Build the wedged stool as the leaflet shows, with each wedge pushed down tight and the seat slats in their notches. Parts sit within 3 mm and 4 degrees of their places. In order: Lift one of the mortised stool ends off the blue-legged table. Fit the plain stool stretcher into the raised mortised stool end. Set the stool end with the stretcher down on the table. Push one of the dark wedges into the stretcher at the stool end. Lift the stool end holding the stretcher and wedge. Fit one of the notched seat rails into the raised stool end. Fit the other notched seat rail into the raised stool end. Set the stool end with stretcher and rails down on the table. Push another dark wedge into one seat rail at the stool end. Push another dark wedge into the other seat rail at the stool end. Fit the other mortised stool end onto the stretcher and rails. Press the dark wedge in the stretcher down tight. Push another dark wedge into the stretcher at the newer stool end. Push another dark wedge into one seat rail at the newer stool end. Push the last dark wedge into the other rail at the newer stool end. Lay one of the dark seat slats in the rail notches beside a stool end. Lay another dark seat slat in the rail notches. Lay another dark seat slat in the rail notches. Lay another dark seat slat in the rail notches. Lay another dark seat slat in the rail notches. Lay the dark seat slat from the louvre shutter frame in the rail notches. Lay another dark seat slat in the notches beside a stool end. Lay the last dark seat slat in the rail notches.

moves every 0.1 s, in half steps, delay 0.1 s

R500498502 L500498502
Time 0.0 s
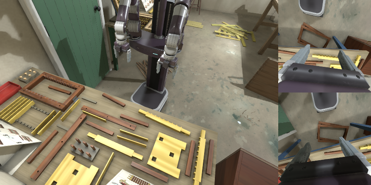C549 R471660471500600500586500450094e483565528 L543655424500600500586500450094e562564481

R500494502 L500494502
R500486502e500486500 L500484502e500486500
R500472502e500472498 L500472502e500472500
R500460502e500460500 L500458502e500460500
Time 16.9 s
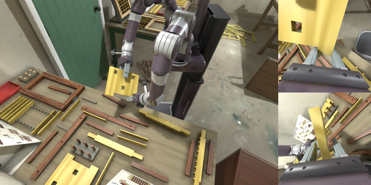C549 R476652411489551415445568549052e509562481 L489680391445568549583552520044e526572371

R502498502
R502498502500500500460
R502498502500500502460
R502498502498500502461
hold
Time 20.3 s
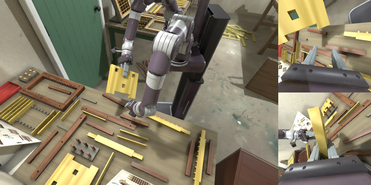C549 R477652417489554417436560548023e509560483 L487676371465576554570560461048e525570368

R509488584519474537500 L469514440465562511500
R509488588521472536500 L467516438465562509500
R509490588523470536500 L467516436464562507500
R507490588523468536500 L467516434462560507500
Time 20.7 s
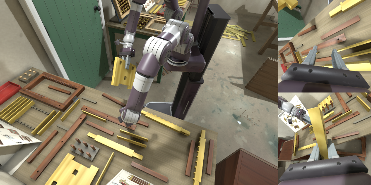C549 R478651434488563424415534541023e511553492 L480680358482587547538550422048e517576367

R505490590523468534500 L467514434460560505500
R505490592523466534500 L467514434460560503500
R507490592523466532500 L468516432460560503500
R509492590522464530500 L468518432460556501500
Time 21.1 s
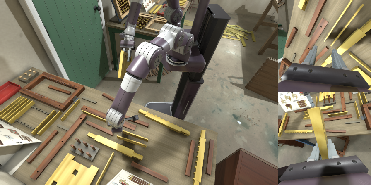C549 R479649452488573433403505522023e514546502 L473684344496596527497527404048e510582369

R511492591524464530500 L469522438462550501500
R511490591524462528500 L472526450468540501500
R510488594524462526500 L481530467478528502500
R508488594526460524500 L491530483486514501500
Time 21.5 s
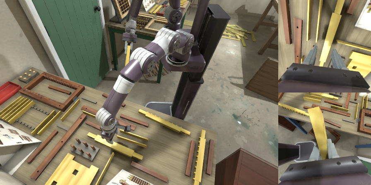C549 R481647471489581443402483495023e519540511 L466689332501600504465504407048e504589370

R508488596526460524500 L498522494492506501500
R508486596526458522500 L500510500
R510488598526458520500 L502502502
R510488598526458518500
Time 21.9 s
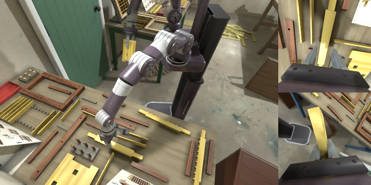C549 R483645491490589456412471462023e524535518 L465693330500600500460500408048e503594371

R510488598525456514500
R508488598525456514500
R508488596525454512500
R510486596527454510500
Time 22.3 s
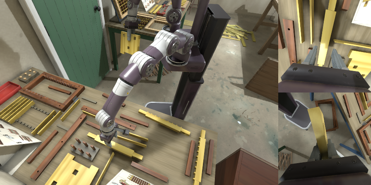C549 R484642510491595469432471432023e528531524 L465693330500600500460500408048e503594371

R510486598527454508500
R510488596524454504500
R510488596524452502500
R510486596524452502500
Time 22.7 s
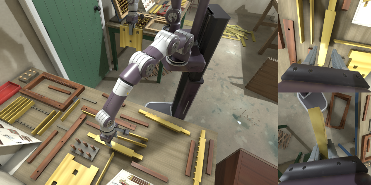C549 R486640530496598483460483410023e531529528 L465693330500600500460500408048e503594371

R511488591522456500500
R511490583518460499500
R507492564514470497500
R504494544510480497500
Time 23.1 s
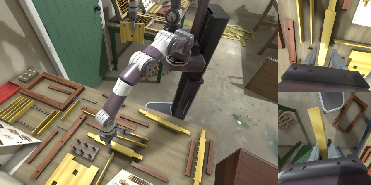C549 R488638547499600496490496401023e532529532 L465693330500600500460500408048e503594371

R502496524506490500500
hold
hold
hold
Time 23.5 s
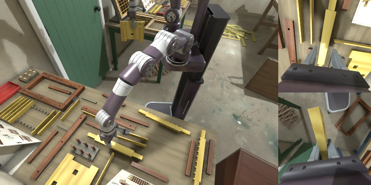C549 R488638551500600499496499400023e532529533 L465693330500600500460500408048e503594371

hold
L502506502
L504518502
L506536500
L506548500
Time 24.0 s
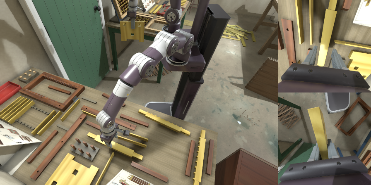C549 R488638551500600499496499400023e532529533 L465696330500600500460500408048e503596370

L506546500
L504536500500498502500
L504530500
L504526502
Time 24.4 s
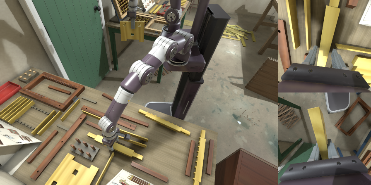C549 R488638551500600499496499400023e532529533 L466705330500600500461500408048e503604370

L502524502
L500522502
L502518502
L502508500
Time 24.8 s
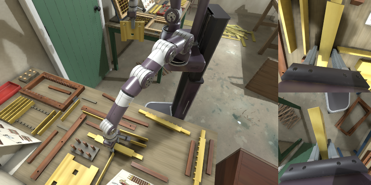C549 R488638551500600499496499400023e532529533 L466711330500600500461500408048e504611370

L502502500
hold
hold
L502496502500500500460
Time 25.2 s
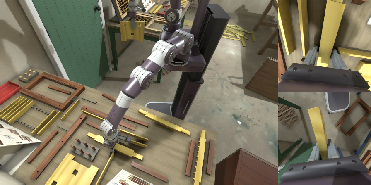C549 R488638551500600499496499400023e532529533 L466712330500600500461500408048e504612370

L502496502500500500460
L502496502500500500465
hold
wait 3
R498500498500506500500 L502488500
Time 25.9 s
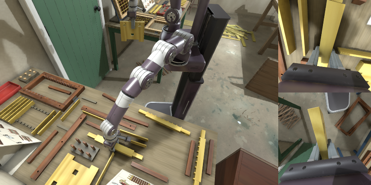C549 R488638551500600499496499400023e532529533 L466712330500600500461500408035e504612370

R491504493500514500500 L502478502
R479512484500526500500 L498460502
R468518474500536500500 L494444504498504502500
R459522467500546500500 L475430508494510504500
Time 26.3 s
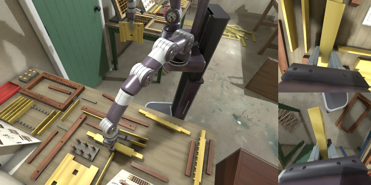C549 R485640549500600500482500402023e529530533 L466707330499600500461499408035e504608370

R455522463498554502500 L449422516489516511500
R453524462498556502500 L418412531481524518500
R453524462498554502500 L395402543476532524500
R461520465500548502500 L386396555472538526500
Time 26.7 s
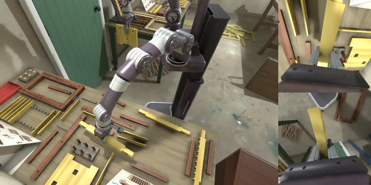C549 R475645541501600500447500415023e520535531 L453690334489599490449485415035e500592374

R470514470500540502500 L385398565472540528500
R482508479498526502500 L388414575474542530500
R491502489498514502500 L390432585474542530500
L395458595474540528500
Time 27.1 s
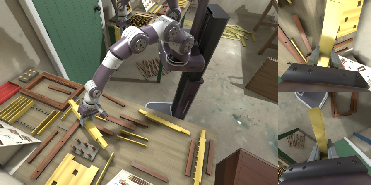C549 R469649535500600500428500431023e514539528 L429672348464591478433458438035e496576388

R500498502 L402478600476540528500
L410488608478540530500
Re500502500 L421490613478538530500e470508553
L428488622478536530500
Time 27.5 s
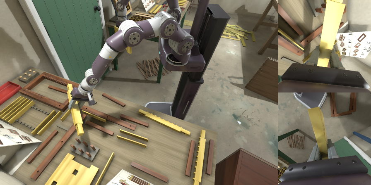C549 R468649535500600499427499432023e514539528 L409667369441577477430436467035e492575400

L436486630480534532500
L448484633484534531500
L459482636486534531500
L469482637492534531500
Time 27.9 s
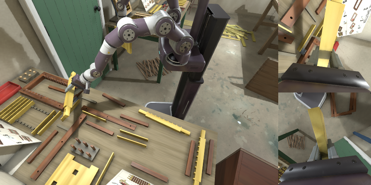C549 R468649535500600499427499432023e514539528 L396664396421559485441419493035e487577412

R502496500 L477484638496534530500
L489484641502536528500
L501484642504536526500
L513484643508538523500
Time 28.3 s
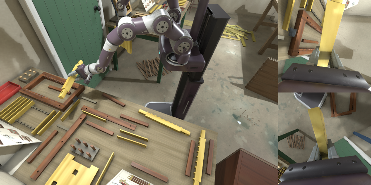C549 R468649535500600499427499432023e514539528 L392661425409541504459409507035e486581423

L523484643508540521500
L531486642510542519500
L537486639510544519500
L549488635511544517500
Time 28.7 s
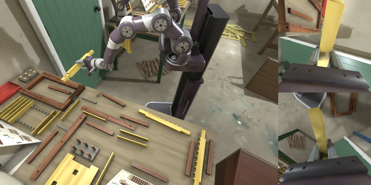C549 R468649535500600499427499432023e514539528 L397658454409527532475404510035e487583431

L559490630511542517500
L570500625513542517500
L580514622513540517500
L585524612513534517500
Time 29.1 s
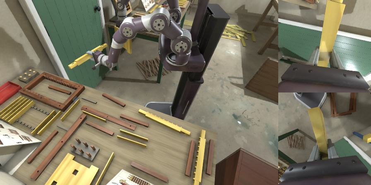C549 R468649535500600499427499432023e514539528 L410657481420513559490401507035e488588439

L584526598511528515500
L572520576509520511500
L557514558506512506500
L535508535
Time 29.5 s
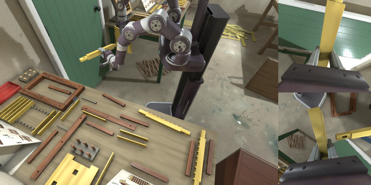C549 R468649535500600499427499432023e514539528 L426662500431501572500400502035e491597448

L517502515
L508500503
hold
L502498498
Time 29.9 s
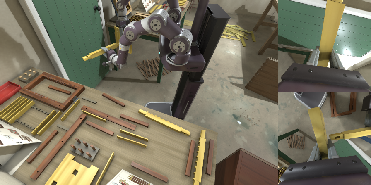C549 R468649535500600499427499432023e514539528 L429663504432501573500400501035e492598452

hold
L502498498500500502500
hold
R504496496
hold
